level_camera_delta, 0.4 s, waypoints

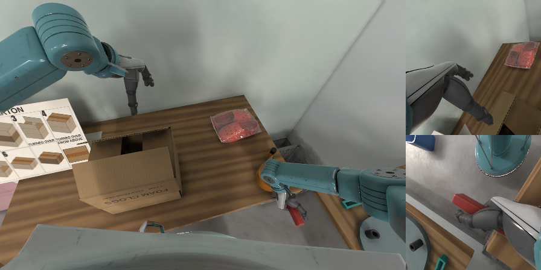R 388 688 154, 94 28 -22, -33 91 -25, 0, tips 60 49 112, 20 34 76, 5 37 67. L -170 314 365, 0 100 0, -16 0 -99, 96, tips 16 12 123, 21 -106 124, 4 -106 125. Base. Head 4 54. Camera 1498, 0 81 59, 100 0 0

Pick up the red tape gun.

R500494500500501499501t483531479i500500499m500503494 L500500500500500500499t500500500i500500500m500500500 B500500500 E499500
